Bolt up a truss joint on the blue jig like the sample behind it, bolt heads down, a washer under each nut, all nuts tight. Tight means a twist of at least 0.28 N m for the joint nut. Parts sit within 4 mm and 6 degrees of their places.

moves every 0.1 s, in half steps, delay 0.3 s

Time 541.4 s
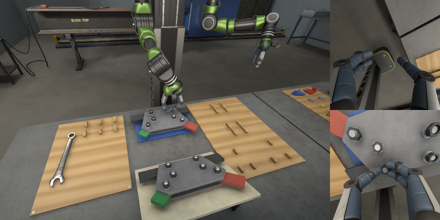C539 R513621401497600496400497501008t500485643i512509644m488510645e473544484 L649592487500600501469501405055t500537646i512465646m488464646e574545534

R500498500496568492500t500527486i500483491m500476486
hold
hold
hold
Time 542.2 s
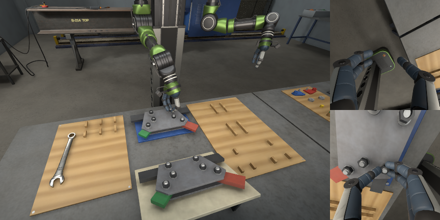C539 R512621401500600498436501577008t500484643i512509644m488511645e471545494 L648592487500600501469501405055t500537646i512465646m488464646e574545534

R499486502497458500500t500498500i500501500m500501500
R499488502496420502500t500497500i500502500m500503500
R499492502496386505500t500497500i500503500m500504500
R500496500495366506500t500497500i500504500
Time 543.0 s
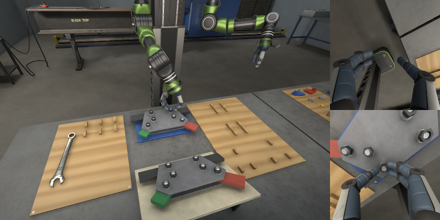C539 R512619401498600495401498516019t500479644i512514645m488516646e473544487 L649592487500600501469501405055t500537646i512465646m488464646e574545534

R499498504500350507500t500499501i500506501
R499498504500350507500
R499498504499350509500t500499501i500503501m500502500
R499496504500350510500t500499501
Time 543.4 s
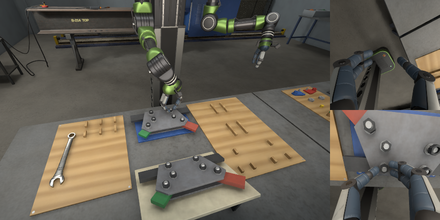C539 R512619401499600492415495448022t500479644i512518646m488519646e475542479 L649592486500600501469501405055t500537646i512465646m488464646e574545534

R499496504500350510500m500501500
R499496504500350510500i500501500
R498496503497350510500
R498498503497350510500
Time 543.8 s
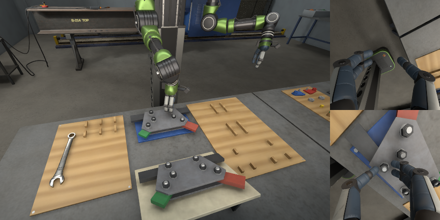C539 R512619401502599490491490401027t500477646i512521647m488522647e481538467 L649592487500600501469501405055t500537646i512465646m488464646e574545534

R498498503497350510500
R498498503497350510500
R496498502497350510500
R496498502496350512500
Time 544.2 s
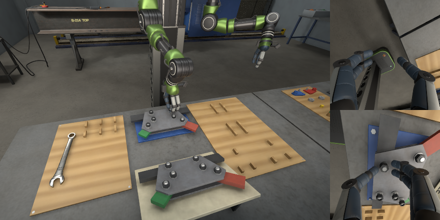C539 R512619401506599491566490426027t500477646i512522647m488522647e485537467 L649592487500600501469501405055t500537646i512465646m488464646e574545534

R497498500495350511500
R498498503495350511500
R498498503495350511500
R498498503496350509500
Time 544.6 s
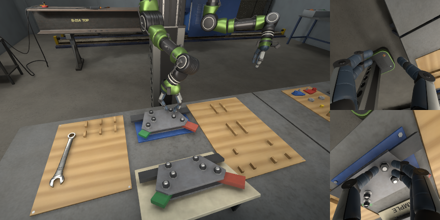C539 R512619401507600494599493488027t500477646i512522647m488522647e485539473 L649592487500600501469501405055t500537646i512465646m488464646e574545534

R499498502494350508500
R497500500494352508500
R498502499493374507500
R497506498492406504500
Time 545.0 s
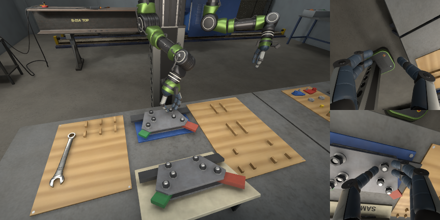C539 R513619401505600498576497565027t500477646i512522647m488522647e480543484 L649592487500600501469501405055t500537646i512465646m488464646e574545534

R498508499494442501500
hold
hold
hold
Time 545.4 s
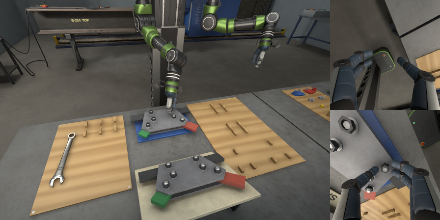C539 R512620401502600498521501598027t500477646i512522647m488522647e474545492 L649592487500600501469501405055t500537646i512465646m488464646e574545534

hold
hold
hold
hold
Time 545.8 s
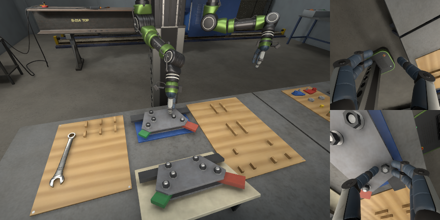C539 R512620401503600498513502599028t500477646i512522646m488522647e473545493 L649592487500600501469501405055t500537646i512465646m488464646e574545534

hold
hold
hold
hold
